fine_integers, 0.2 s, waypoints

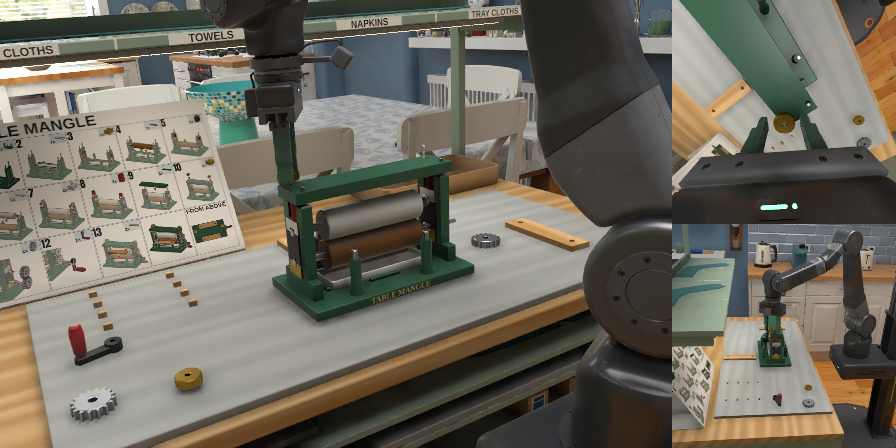R 531 140 983, 0 0 -100, -86 52 0, 45. Base. Camera -240 480 1184, 84 -44 -32, -49 -87 -7
53141,14034,98269,15418,-27317,39,4549,0,0,0

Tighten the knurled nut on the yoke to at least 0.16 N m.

53115,14050,98240,15404,-27337,40,4249,5,-22,2
